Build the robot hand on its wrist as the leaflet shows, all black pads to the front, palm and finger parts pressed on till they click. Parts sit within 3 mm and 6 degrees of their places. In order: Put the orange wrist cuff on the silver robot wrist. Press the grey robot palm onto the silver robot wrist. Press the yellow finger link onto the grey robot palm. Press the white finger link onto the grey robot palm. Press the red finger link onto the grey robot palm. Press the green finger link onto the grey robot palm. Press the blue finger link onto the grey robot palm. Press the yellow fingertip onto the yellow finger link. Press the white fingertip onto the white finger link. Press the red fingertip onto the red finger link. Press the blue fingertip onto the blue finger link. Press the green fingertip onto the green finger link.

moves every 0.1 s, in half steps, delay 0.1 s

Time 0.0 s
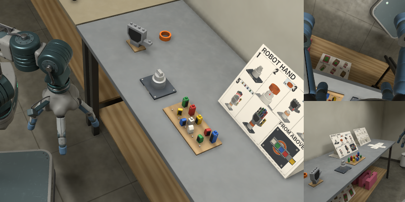C547 R456730437500600500486500599160t500407658i593500658m500593658r407500658e394674470

hold
R500494500
R500482500e500482500
R500470500e500466500
R500466500e499464498
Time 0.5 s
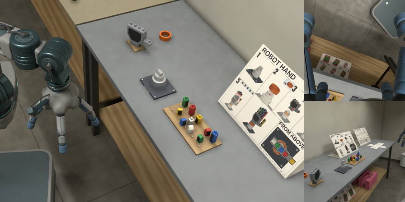C547 R456727437500600500486500599160t500407658i593500658m500593658r407500658e394673470

R500478500e500478500
hold
hold
hold
hold
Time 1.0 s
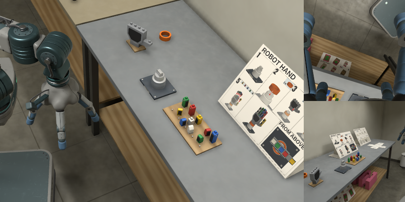C547 R456724437500600500486500599160t500407658i593500658m500593658r407500658e394667470

hold
B507500494
B518500483
B531499470
R504502498 B542498460
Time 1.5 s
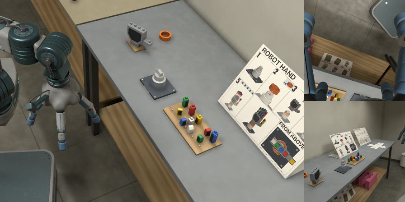C547 R459724434500600500489500599160t500407658i593500658m500593658r407500658e400667469

B550498452
B557497447
B561497443
B563497442
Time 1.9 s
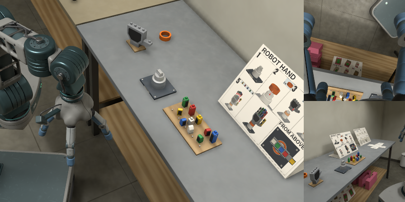C547 R468723422500600500503500600160t500407658i593500658m500593658r407500658e413667465

B561497444
B557497447
B550498454
B541498463
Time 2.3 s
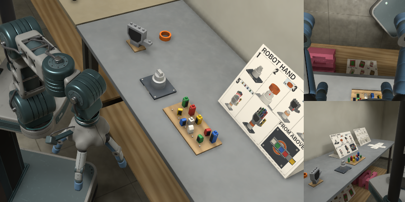C547 R481724401500600500522500598160t500407658i593500658m500593658r407500658e436667454

B529499473
R496498502 B517499485
R497498504 B506499498
B501499509
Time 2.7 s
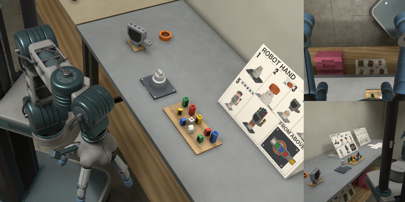C547 R484724393500600500529500596160t500407658i593500658m500593658r407500658e442667450

B500499521
B501500532
R503498501 B501500543
B502500552
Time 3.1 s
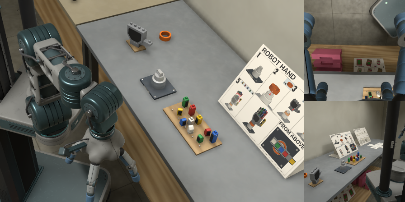C547 R490724398500600500523500597160t500407658i593500658m500593658r407500658e445667452

R501498502 B503500561
R503500501 B503500568
B503500573
B504500575
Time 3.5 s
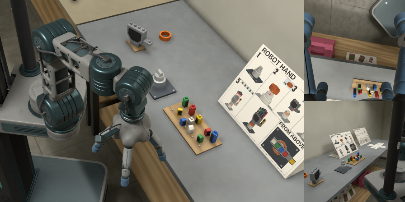C547 R508724413500600500505500600160t500407658i593500658m500593658r407500658e454667458

B504500577
R501500502 B504500577
B503500574
B503500569
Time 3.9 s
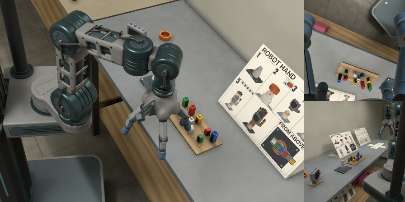C547 R527724437500600500482500598160t500407658i593500658m500593658r407500658e463667468

B503500563
B503500555
R499500498 B503500545
B502499535
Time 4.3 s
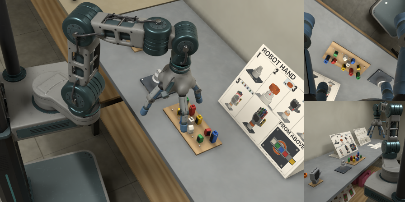C547 R539724462500600500462500592160t500407658i593500658m500593658r407500658e470667479

B501499524
B501499512
R499502498
R501502497
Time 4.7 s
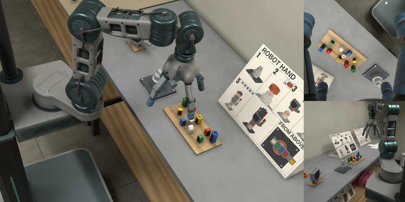C547 R541723469500600500456500590160t500407658i593500658m500593658r407500658e471667482

hold
hold
B500500500
R504500503
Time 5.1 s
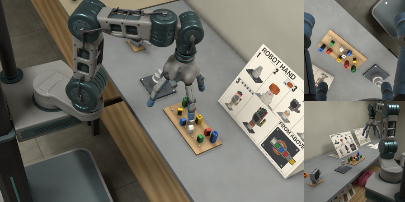C547 R541724469500600500456500590160t500407658i593500658m500593658r407500658e472667482

R515500515
R535502536
R557506565
R575508594
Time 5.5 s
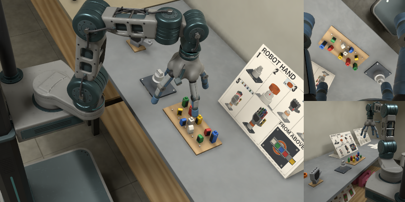C547 R546724474500600500456500590160t500407658i593500658m500593658r407500658e475668483

R588512625
R595520660
R592528693
R580534725
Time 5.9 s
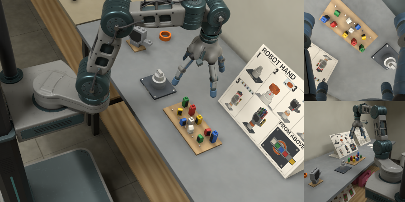C547 R564728502499600500456500590160t500407658i593500658m500593658r407500658e491670492

R558542752
R531552774
R499558782
R467564777
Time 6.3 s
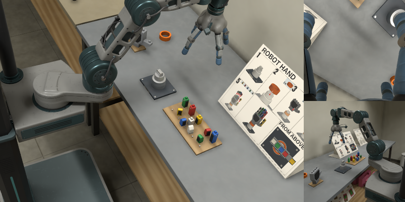C547 R574738556499600499456500590160t500407658i593500658m500593658r407500658e509679520

R439566762
R417564739
R405560708
R403554670
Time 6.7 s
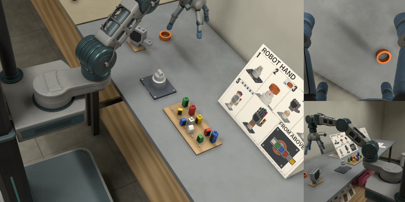C547 R560751609499600499456500590160t500407658i593500658m500593658r407500658e509692556

R414544632
R435532594
R460520556
R483508523
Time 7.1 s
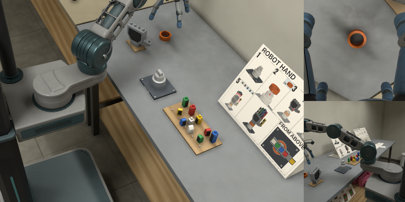C547 R542761635500600499456500590160t500407658i593500658m500593658r407500658e500702577

hold
hold
hold
R504526498t500503500i497500500m500497500r503500500
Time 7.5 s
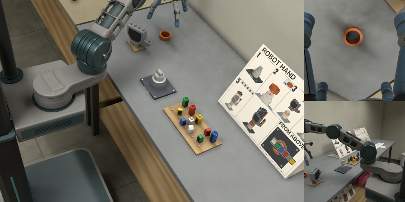C547 R542761635500600500456500590160t500407658i593500658m500593658r407500658e500702577

R505552497t500512500i488500500m500488500r512500500
R506566499t500512500
R504566500t500511499i489500499m500489499r511500499
R502564499t500511499i490500499m500490499r510500499
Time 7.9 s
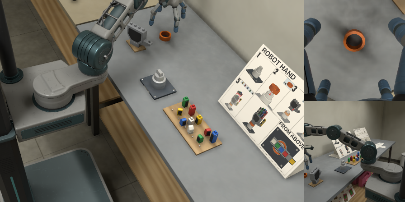C547 R542771635500600500456500590145t500419658i582500658m500582658r418500658e501703576

R502562499t500512500i489500500m500489500r511500500
R500562500t500513500i488500500m500488500r512500500
R500562500t500513500i488500500m500488500r512500500
R500554500t500512500i488500500m500488500r512500500
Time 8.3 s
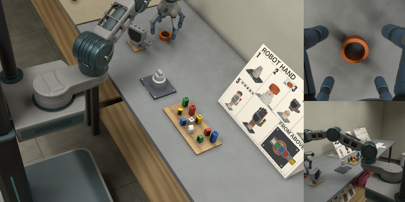C547 R543785635500600500456500590116t500434657i569500658m500569658r431500657e502707577

R500542500t500512500i488500500m500488500r512500500
R497522499t500510500i488500500m500488500r512500500
Rt500505500i489500500m500489500r511500500
R500498500t500503500i495500500m500495500r505500500
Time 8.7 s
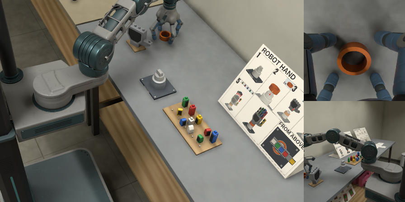C547 R542792635500600500456500590088t500448657i555500658m500555658r445500658e503710577

Rt500501500i499500500m500499500r501500500
Rt500507499i491500499m500491499r509500499
R500500500t500510500i489500500m500489500r511500500
R502502499t500511500i488500500m500488500r512500500
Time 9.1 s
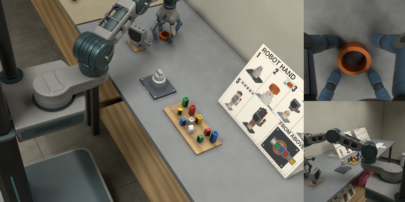C547 R542792635500600500456500590071t500455657i546500657m500546657r454500657e503709577

Rt500511500i488500500m500488500r512500500
Rt500511500i488500500m500488500r512500500
Rt500509498i485500496m500485496r515500496
R500498500t500519492i470500486m500469486r530500486
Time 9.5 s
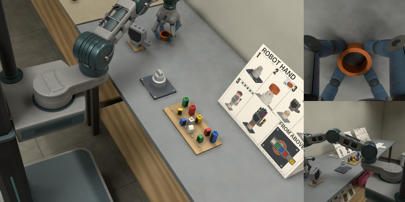C547 R543792635500600500456500590051t500465658i535500658m500536658r465500658e503710577

R499498498t500530484i455500472m500455472r544500472
R499496498m500455472
R498484492r543500473
R497464481
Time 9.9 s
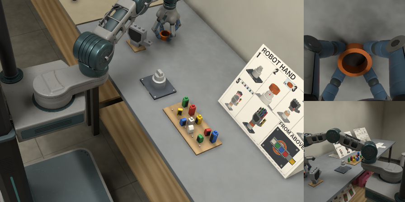C547 R542792635500600500456500590048t500467656i534500657m500534657r467500657e503709577

R493448454
R490440417
R487446387500502500500
R485456370501504502500
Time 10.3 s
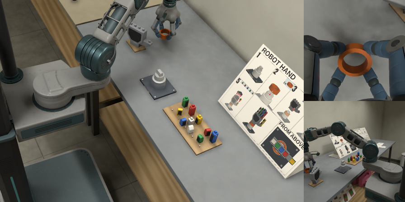C547 R541780619501600501457500590048t500467656i534500657m500534657r467500657e501693562

R485464365499516503500
R485466365499532503500
R485468365498544501500
R486468364496550502500
